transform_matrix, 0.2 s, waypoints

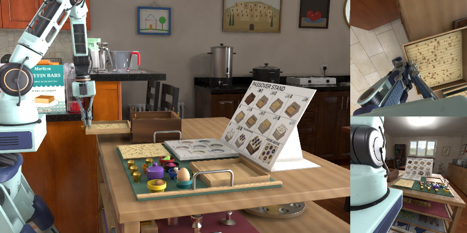R 251 331 74, 5 -1 -100, 100 -4 5, 4. Base. Camera 277 -1269 376, 22 96 -17, 97 -23 1
matrix: 0.041 0.998 0.052 0.251 0.999 -0.041 -0.011 0.331 -0.009 0.052 -0.999 0.074; gripper: 0.004
base: 0.000 0.000 0.000

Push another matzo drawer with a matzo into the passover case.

matrix: 0.067 0.997 0.050 0.243 0.998 -0.066 -0.013 0.337 -0.009 0.051 -0.999 0.075; gripper: 0.000
